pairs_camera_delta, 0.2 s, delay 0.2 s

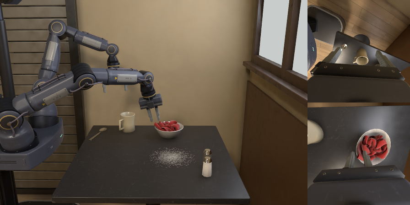R 6 81 1549, 22 90 38, 97 -20 -9, 25. L -218 -73 1721, 5 99 16, 95 -10 31, 110. Camera 1365, -1 -96 -29

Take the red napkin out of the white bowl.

R: position x=+5 y=+19 z=+9 | L: position x=+0 y=+0 z=+0
